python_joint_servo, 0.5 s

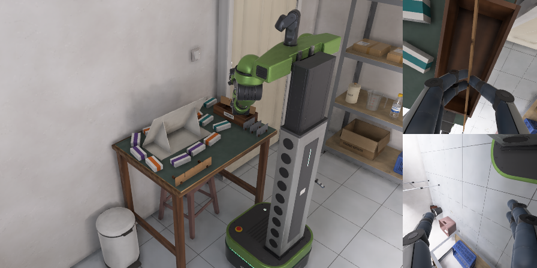R joints -17 -20 46 3 -106 2, -98 -267 542, -64 -17 -75, 73 18 -66, 126, tips 0 -75 146, 12 74 147, -12 74 147. L joints -42 42 64 18 -76 146, 559 -237 927, 0 10 -99, 24 -97 -10, 0, tips 0 5 144, 12 -9 146, -12 -9 146. Torso joints 612. Base. Camera -975 1472 2168, 62 -56 -55, -67 -74 0
right.servo_j([-0.304, -0.356, 0.794, 0.055, -1.852, 0.035])
right.gripper.move(0.126)
right.move_thumb(0.000, -0.075, 0.146)
right.move_index(0.012, 0.074, 0.147)
right.move_middle(-0.012, 0.074, 0.147)
left.servo_j([-0.730, 0.728, 1.119, 0.311, -1.331, 2.540])
left.gripper.move(0.000)
left.move_thumb(0.000, 0.005, 0.144)
left.move_index(0.012, -0.009, 0.146)
left.move_middle(-0.012, -0.009, 0.146)
torso.move(0.612)
base.move(0.000, 0.000, 0.000)

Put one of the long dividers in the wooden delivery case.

left.servo_j([-0.707, 0.762, 0.949, 0.439, -1.300, 2.301])
left.move_thumb(0.000, -0.017, 0.131)
left.move_index(0.012, 0.011, 0.135)
left.move_middle(-0.012, 0.012, 0.135)
